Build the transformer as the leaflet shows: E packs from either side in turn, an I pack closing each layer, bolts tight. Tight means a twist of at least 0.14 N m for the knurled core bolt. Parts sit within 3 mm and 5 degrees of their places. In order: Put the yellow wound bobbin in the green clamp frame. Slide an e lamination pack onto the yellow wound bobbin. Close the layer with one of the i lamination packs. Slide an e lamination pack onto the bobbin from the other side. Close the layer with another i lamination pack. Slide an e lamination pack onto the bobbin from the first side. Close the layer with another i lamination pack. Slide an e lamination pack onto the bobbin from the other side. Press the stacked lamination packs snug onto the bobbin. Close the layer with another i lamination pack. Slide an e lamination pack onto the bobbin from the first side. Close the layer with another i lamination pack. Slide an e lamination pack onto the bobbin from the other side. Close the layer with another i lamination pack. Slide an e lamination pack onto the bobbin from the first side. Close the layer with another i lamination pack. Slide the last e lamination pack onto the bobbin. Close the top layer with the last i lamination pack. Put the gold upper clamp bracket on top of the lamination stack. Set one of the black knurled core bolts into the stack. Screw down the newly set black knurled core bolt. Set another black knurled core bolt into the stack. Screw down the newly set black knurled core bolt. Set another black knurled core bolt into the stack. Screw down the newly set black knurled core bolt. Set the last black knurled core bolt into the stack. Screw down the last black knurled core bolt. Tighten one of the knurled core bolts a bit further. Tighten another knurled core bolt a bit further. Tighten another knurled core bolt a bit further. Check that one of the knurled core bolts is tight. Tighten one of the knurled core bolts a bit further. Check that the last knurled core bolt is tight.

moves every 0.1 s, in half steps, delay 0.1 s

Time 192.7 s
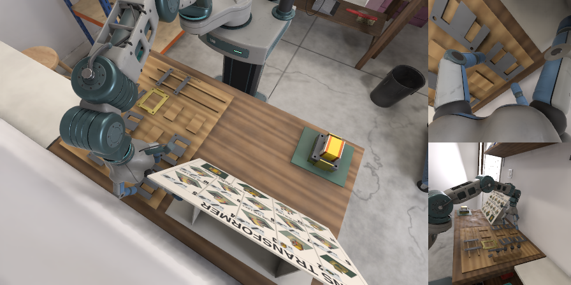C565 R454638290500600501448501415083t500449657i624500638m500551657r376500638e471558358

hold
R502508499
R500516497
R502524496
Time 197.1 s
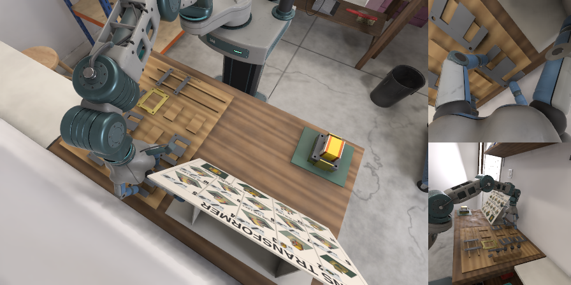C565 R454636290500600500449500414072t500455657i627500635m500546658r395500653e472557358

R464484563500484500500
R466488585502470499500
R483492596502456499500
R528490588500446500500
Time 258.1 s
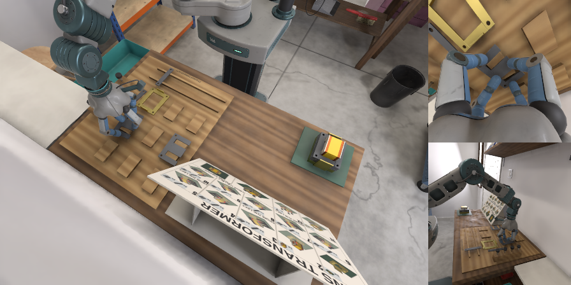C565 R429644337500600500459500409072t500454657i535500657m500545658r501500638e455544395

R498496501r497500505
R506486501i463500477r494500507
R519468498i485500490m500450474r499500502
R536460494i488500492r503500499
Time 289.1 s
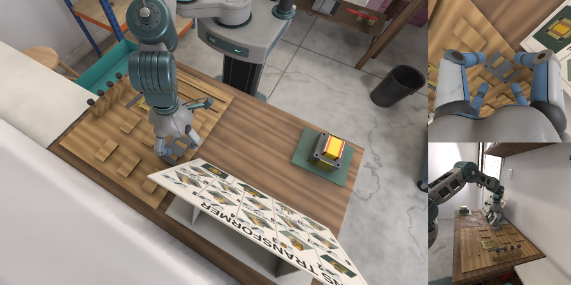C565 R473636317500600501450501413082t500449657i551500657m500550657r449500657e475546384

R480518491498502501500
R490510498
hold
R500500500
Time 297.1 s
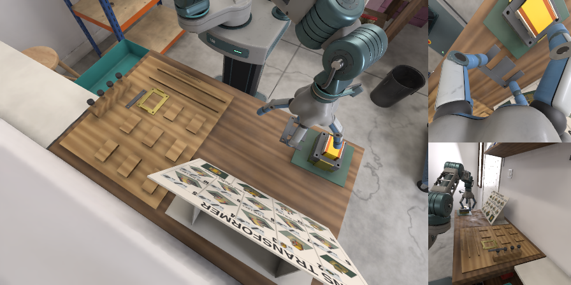C565 R564625320501600499452500412072t500454658i611500645m500545658r389500645e517545377

R564522497
R537526498
R519528498
R507524497
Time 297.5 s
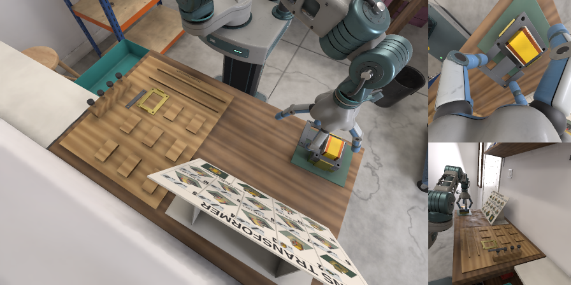C565 R576631319502600499452500412072t500454658i611500645m500545658r389500645e527550373

R504516499
R502506499
hold
hold
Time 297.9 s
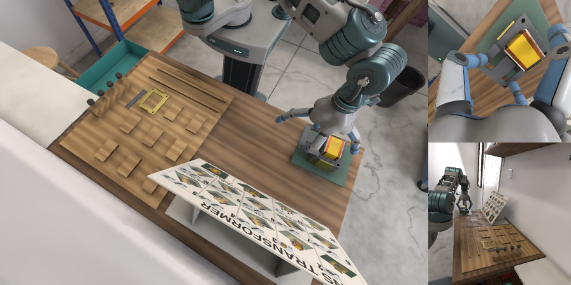C565 R577634319502600499452500412072t500454658i611500645m500545658r389500645e528552372

R498500501
hold
R503504500499500498500
R504506499497502497500
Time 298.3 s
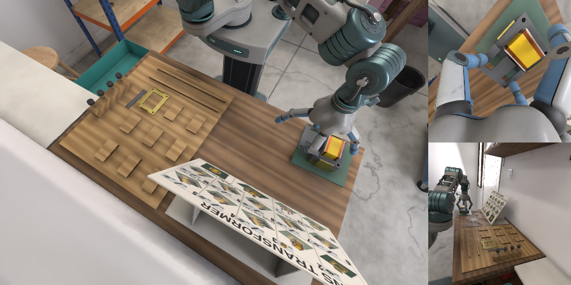C565 R577634319502600498452500412072t500454658i611500645m500545658r389500645e528552372

R503506497
R502502499
R503500497
R503500497
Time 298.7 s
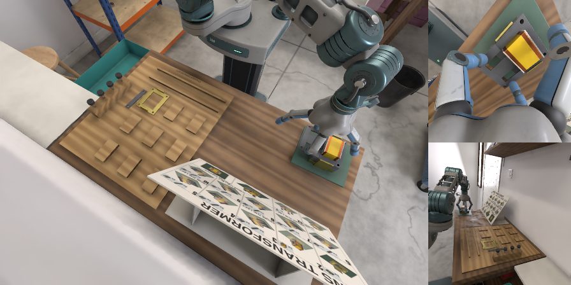C565 R577635318504600497452499412072t500454658i611500645m500545658r389500645e528552372

R503500500
R504500502
R504500499
R502500496
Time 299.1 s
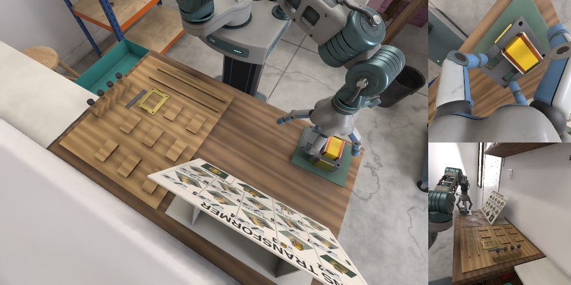C565 R578635318504600497452499413072t500454658i611500645m500545658r389500645e528552372

R503500497
R504500499
R507500499
R507500497
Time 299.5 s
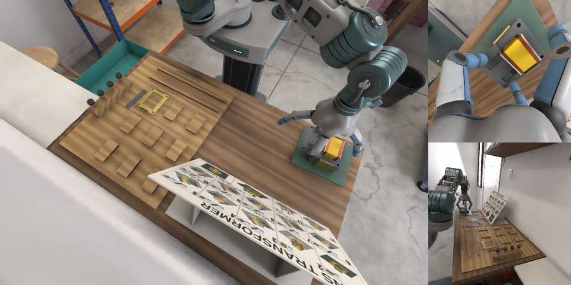C565 R579635318504600497452499413072t500455658i611500645m500545658r389500645e529553371

R509500495
R509500495
R511500494501500502500
R511500494
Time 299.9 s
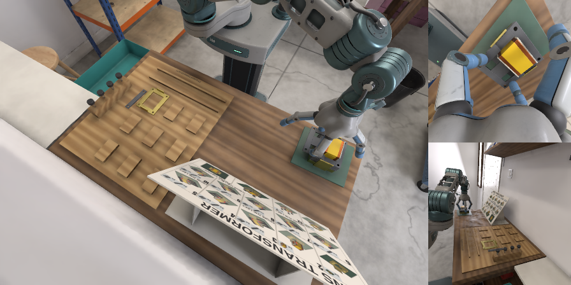C565 R581635317503600498452499412072t500454658i611500645m500545658r389500645e530553370

R511500494
R510500497
R510500497
R509500495501500502500
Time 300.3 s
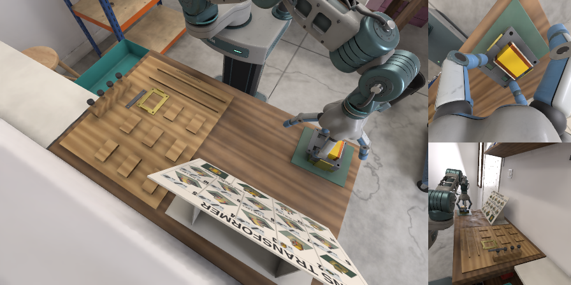C565 R583635316503600498452499413072t500455658i611500645m500545658r389500645e533554368

R506500498
hold
hold
Rt500526492i505500497m500456479r495500497
Rt500522495i507500497m500466489r493500497
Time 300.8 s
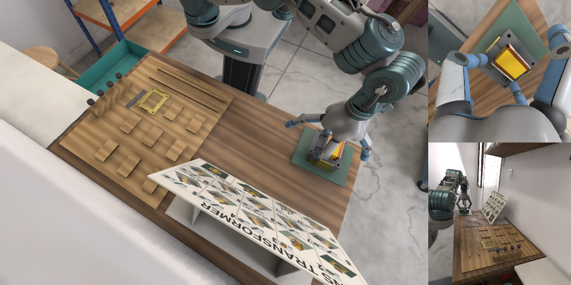C565 R584635315502600498451499413072t500455658i611500645m500545658r389500645e534555368

Rt500497504i504500499m500491502r491500496
Rt500471505i504500499m500523505r492500496
Rt500457501i504500498m500545500r498500499
Rt500460497m500541499r496500497
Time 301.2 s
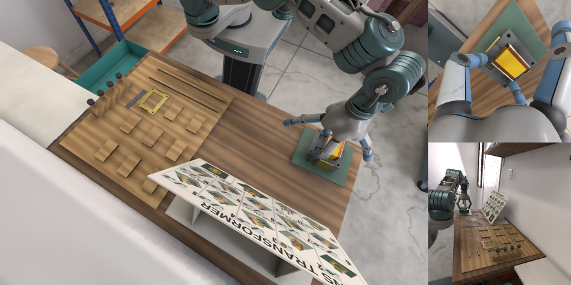C565 R584634315502600498451500413077t500449662i617500643m500546661r380500641e534555368

Rt500477494i505500496m500529495
Rm500515495
hold
Rt500505500m500498499
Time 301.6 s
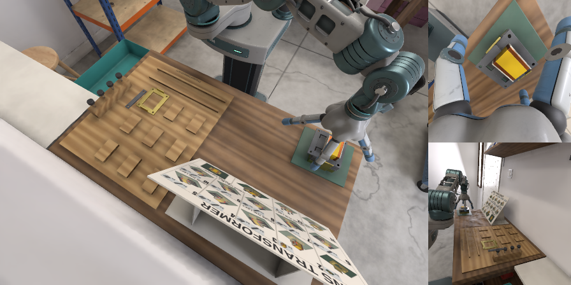C565 R584635315502600499452500412160t500408658i623500639m500588659r376500638e534555368

Rt500512500m500489499
Rt500512500
Rt500511499m500490499
Rt500511500m500489500
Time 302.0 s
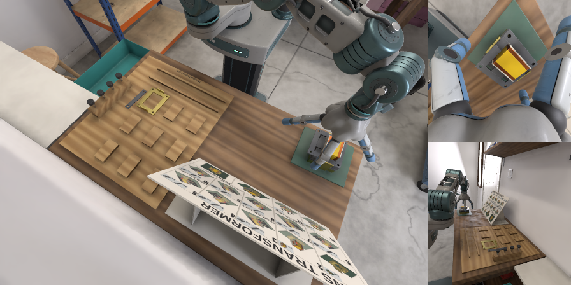C565 R584635315502600498452500413146t500418658i624500638m500583658r376500638e534555368

Rt500512500m500488500
Rt500512500m500488500
Rt500512500m500488500
Rt500512500m500488500
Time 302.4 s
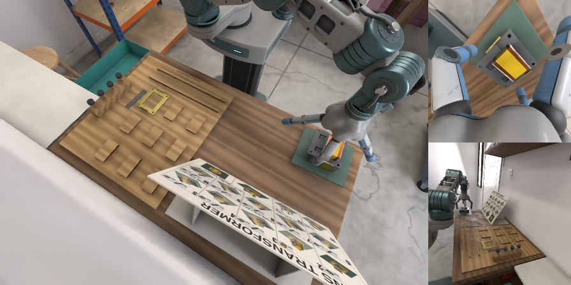C565 R584635315502600498452500413119t500432657i624500638m500570657r376500638e534555368

Rt500512500m500488500
Rt500512500m500488500
Rt500505500m500489500
Rt500504500m500495500
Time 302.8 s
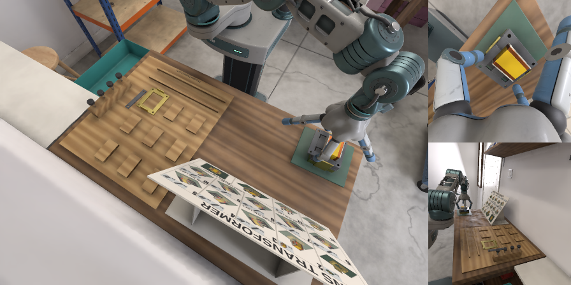C565 R584635315502600498452500413090t500447658i624500638m500556657r376500638e534555368

Rt500501500m500499500
Rt500507499i498500501m500492499r501500501
Rt500501500i500500499m500499500r501500500
Rt500506499i498500502m500490498r501500501
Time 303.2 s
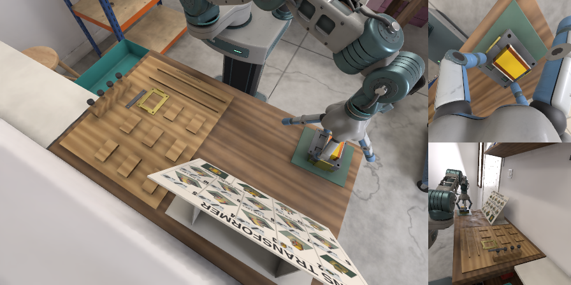C565 R584635315502600498452500413076t500453657i623500639m500548657r376500638e534555368

R500498500t500498500i501500499m500501500r499500499
R498498501r499500499
R488496507m500503501
R473494514501498502500
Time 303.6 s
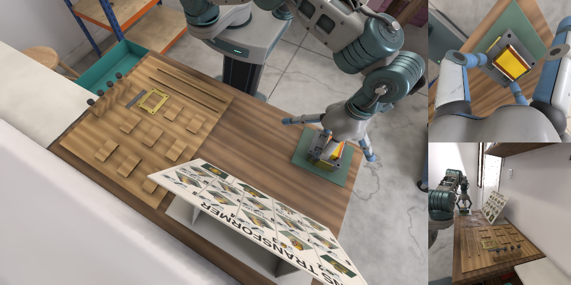C565 R584635315502600498452500412076t500452657i624500638m500547657r376500638e534555368

R462496520503498503500
R461500521
R471510518501500502500e480500514
R485518510501500502500
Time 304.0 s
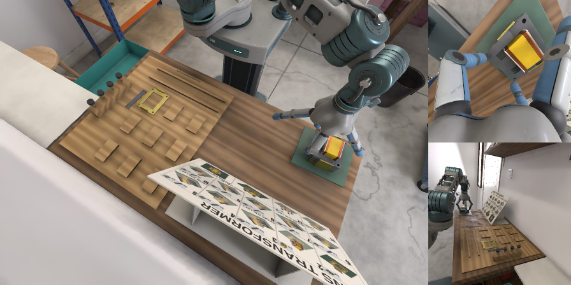C565 R576634319501600499452500412078t500452657i624500638m500549658r376500638e529552371

R503518497
R517512492
R521506488
R521500488
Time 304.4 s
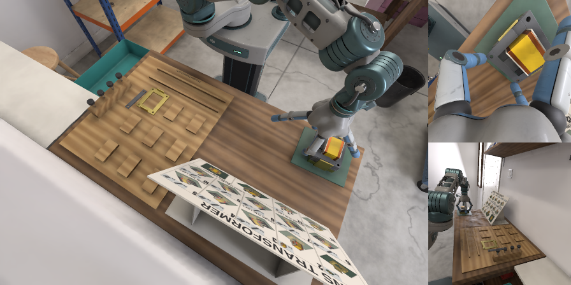C565 R577638319500600500452500412078t500452657i624500638m500549658r376500638e529554371

R515500490
R511500494
hold
hold
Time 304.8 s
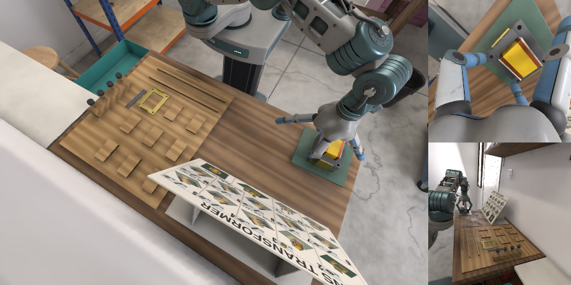C565 R580638317500600500452500412078t500452657i624500638m500549658r376500638e532555369

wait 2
R498496501t500497501m500502500
R494490502
R491474505t500498500
R485458507
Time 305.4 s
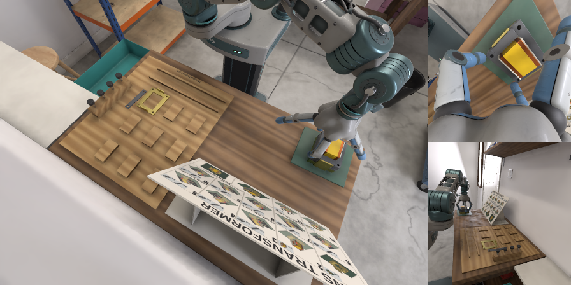C565 R580637317500600500452500412081t500450658i624500638m500550658r376500638e532555369

R470442511
R451436516500502500500
R426442526
R405454536501504502500e432458550
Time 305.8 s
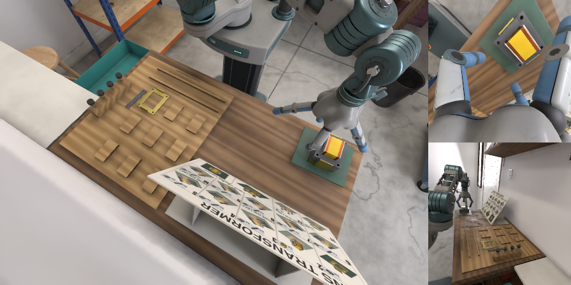C565 R574625320500600499452500412082t500449657i624500638m500551658r376500638e526548373

R393468540e427462556
R389480541e427462559
R388488542503502500500e428466561
R388494542503504500500
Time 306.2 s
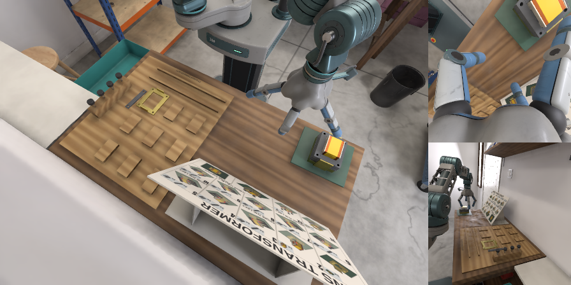C565 R552618328500600499450499413082t500449657i624500638m500551658r376500638e510538386

R387498542
R386500541501502502500
R385500542501502502500
R386502543
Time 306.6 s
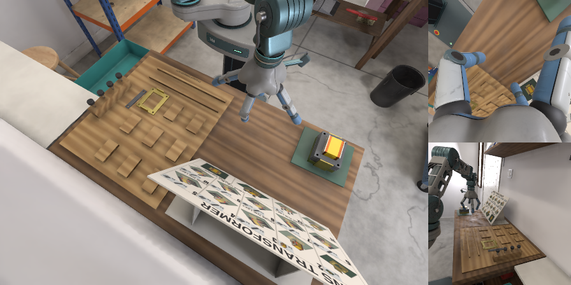C565 R527617337500600500449500414082t500449657i624500638m500551658r376500638e496531399

R389504544500502500500
R389506544500504500500
R389504544e463492553
R389502544
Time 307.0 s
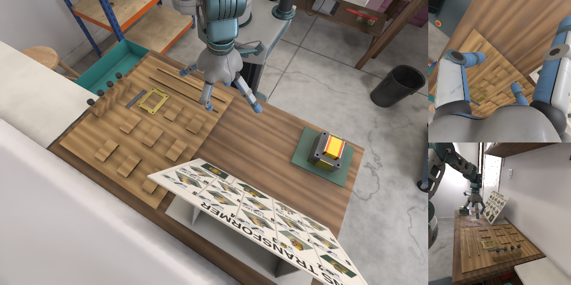C565 R503618346500600499447499415082t500449657i624500638m500551658r376500638e486526412

R390504545501502502500
R389506544
R389506544
R386506543501502502500
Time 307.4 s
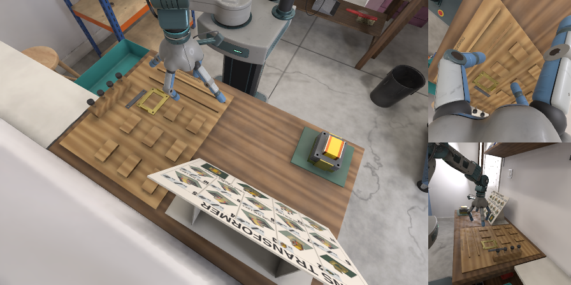C565 R478619356500600499447500415082t500449657i624500638m500551658r376500638e479525423

R385506542
R385508539501502502500
R388516537500504500500e466514512
R390526533500506500500e458522503
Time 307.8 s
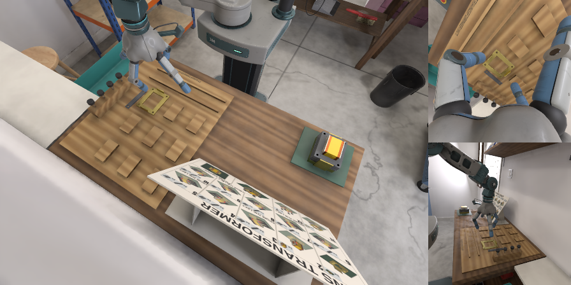C565 R453621365500600500446500416082t500449657i624500638m500551658r376500638e471524428

R401544521e458528490
R419558504501504502500
R454568488
R487566477500502503500
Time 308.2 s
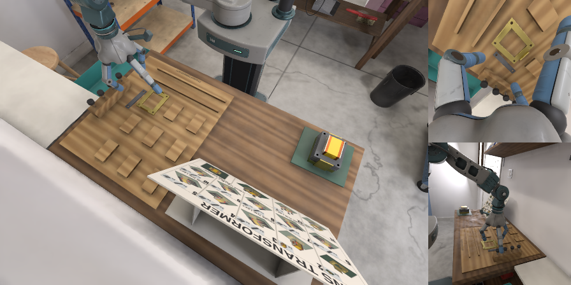C565 R432629370501600500443501418082t500449657i624500638m500551658r376500638e462531426

R505546478
R510526484
R508512494
hold
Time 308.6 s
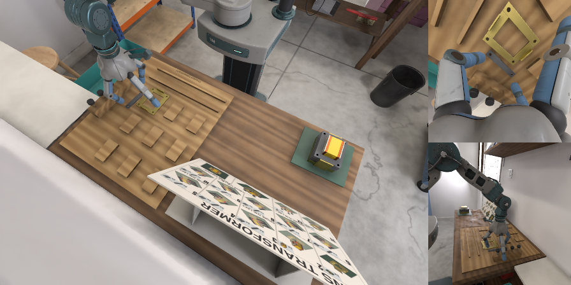C565 R431640366500600501443501418082t500449657i624500638m500551658r376500638e459535419

R502500499
hold
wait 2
R502506499
R500514497
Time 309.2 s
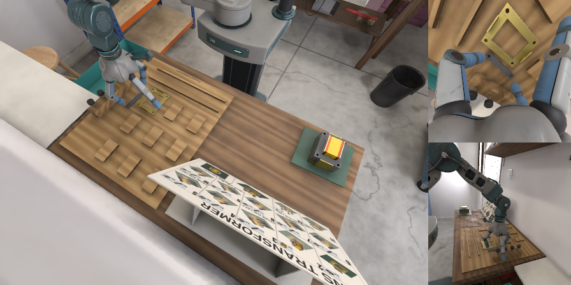C565 R431641366500600500443500418082t500449657i624500638m500551658r376500638e459535419

R502524496500502500500
R500530497
R500524497
R499514498
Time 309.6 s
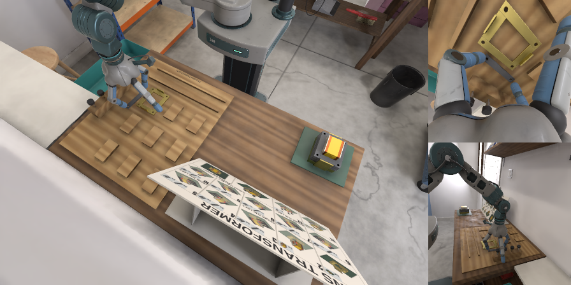C565 R432645365500600500442500419082t500449657i624500638m500551658r376500638e458537416

R500506500
hold
hold
Rt500512500m500488500
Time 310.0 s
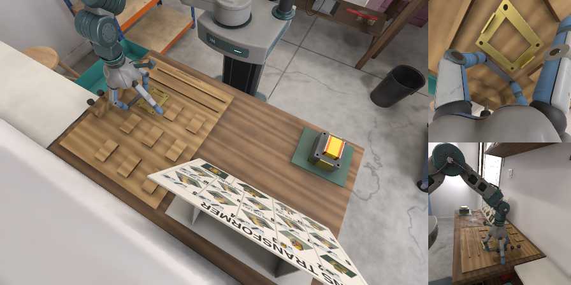C565 R432647365500600500442500419082t500449657i624500638m500551658r376500638e458538416

hold
R500502500t500512500m500487500
Rt500503499m500495499
Rt500508497i498500502m500486496r504500504
R500504500t500514496i494500505m500478493r506500506
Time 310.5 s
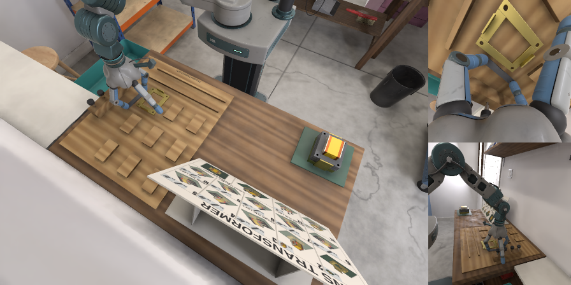C565 R432647365500600500442500419072t500455658i624500638m500546659r376500638e458538416

R500502500t500516495i493500506m500476492r507500506
Ri493500506r507500505
Ri493500505r507500505
Ri493500505r507500505
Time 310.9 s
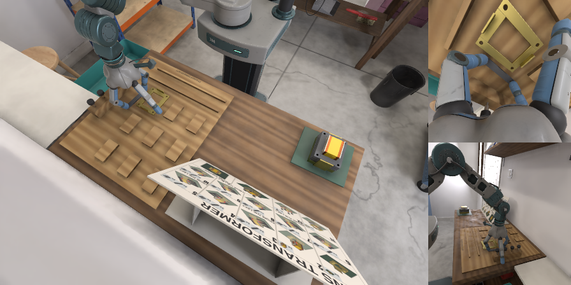C565 R432647365500600500442500419072t500455657i618500644m500546658r383500644e458538416

Ri493500505r507500505
Ri493500505r507500505
Ri493500505r507500504
Rr507500504
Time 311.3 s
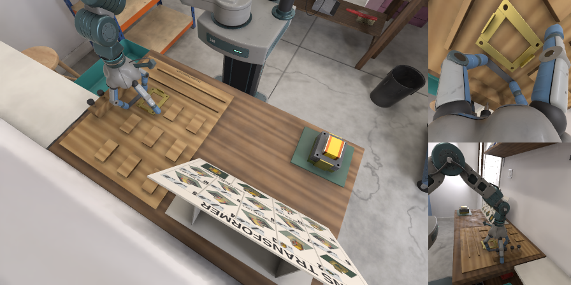C565 R432647365500600500442500419072t500455657i610500650m500546658r391500650e458538416

R500500500i499500501r506500503
R500498500i503500498r507500504
R500494500
R502482499
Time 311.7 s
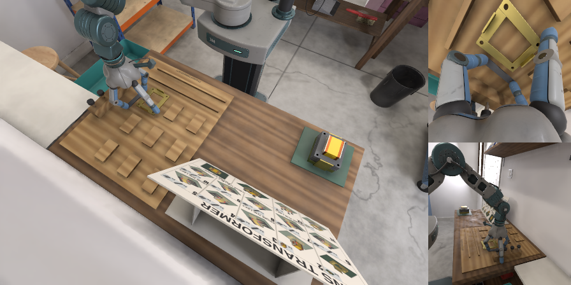C565 R431647365500600500442500419072t500455657i606500652m500546658r396500652e458538416

R502470499
R500468500
R500472500
R500484500
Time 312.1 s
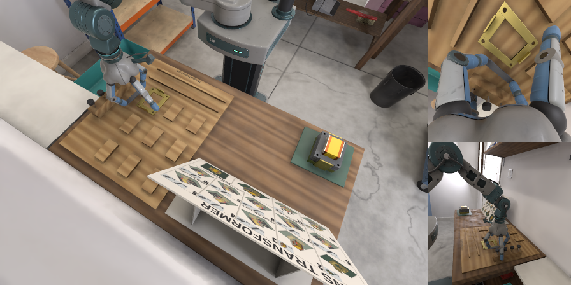C565 R431641365500600500442500419072t500455657i608500651m500546658r400500655e459535418

hold
hold
hold
R495490507
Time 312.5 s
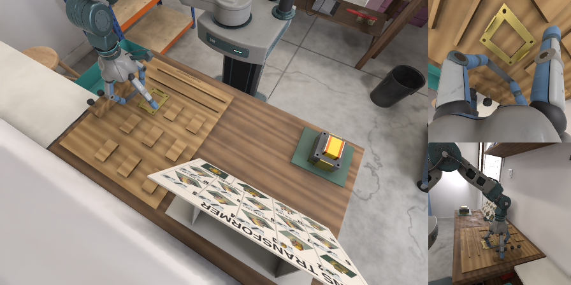C565 R431639365500600500442500419072t500455657i608500651m500546658r401500655e459535418

R492476512
R499454518500498500500
R515436519
R553436506500496500500
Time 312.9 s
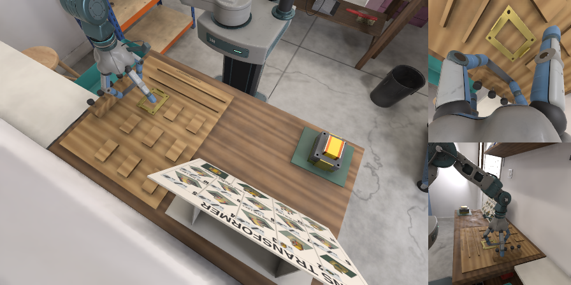C565 R431632368500600500443500418072t500455657i608500651m500546658r401500655e460532422

R589446489
R611464475502496499500
R614478466
R615486461502498499500e537500485
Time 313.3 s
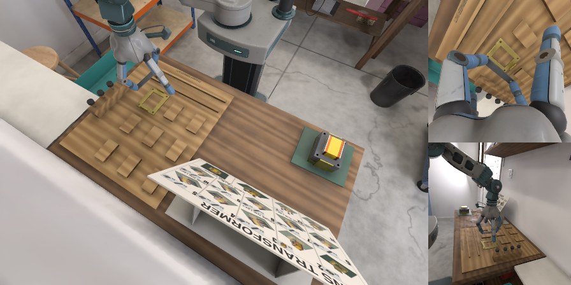C565 R450622365500600500445500417072t500455657i608500651m500546658r401500655e469525427

R618488458
R618492458499498498500
R616496452499496498500
R614498454
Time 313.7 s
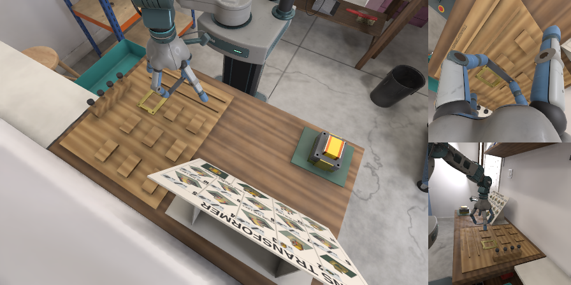C565 R476620356500600500445500416072t500455657i608500651m500546658r401500655e477525423

R614496454
R614496454
R613496452
R614498454500498500500e544522446
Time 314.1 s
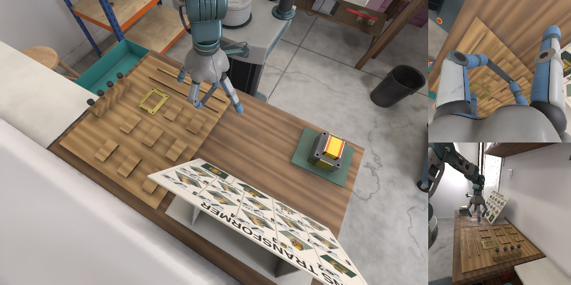C565 R501619346500600500446500416072t500455657i608500651m500546658r401500655e484526412

R614498454e549526443
R616498455499498498500e550524441
R616498455499496498500e553524442
R614496454e556528442
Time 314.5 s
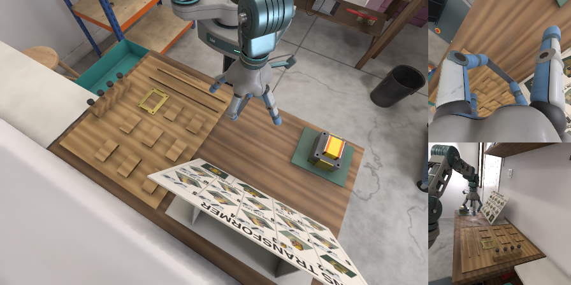C565 R526619336499600501447500415072t500455657i608500651m500546658r401500655e495531399

R614496454499498498500
R616498455499498498500
R616500455
R616500455499496498500
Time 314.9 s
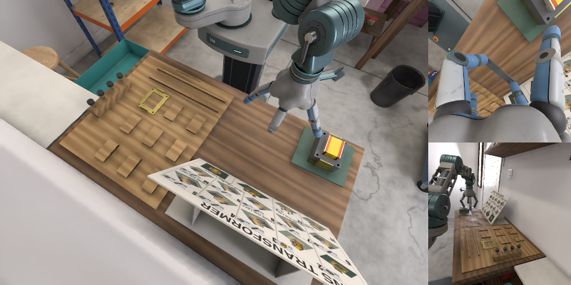C565 R551618326500600501448500414072t500455657i608500651m500546658r401500655e508538385

R616498455
R616500455e586544438
R616506455497498500500e594550442
R613514455497496500500
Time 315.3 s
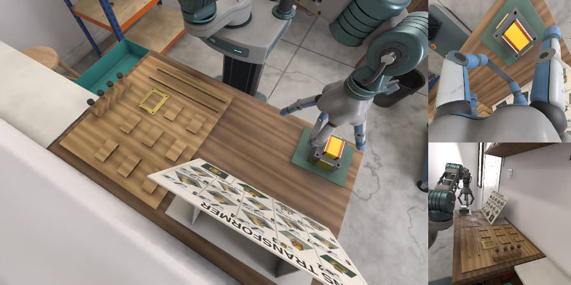C565 R576618316500600501450501414072t500455657i608500651m500546658r401500655e526546371

R607520457
R589530464
R568540473499498498500
R539544484
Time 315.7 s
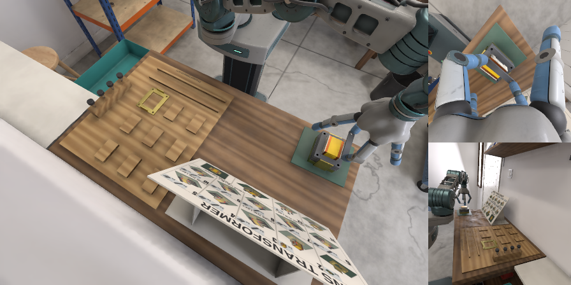C565 R599625307500600501452501412072t500455657i609500651m500546658r401500655e549558359

R512540493
R497530500
R494520502
R496510501
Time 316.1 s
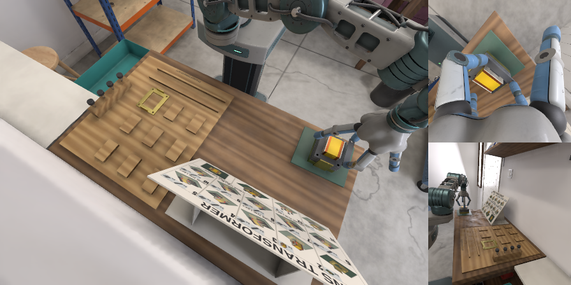C565 R600631306500600501452500412072t500455657i609500651m500546658r401500655e551561358

R497504500
hold
hold
R498504501t500514496m500477493r501500500
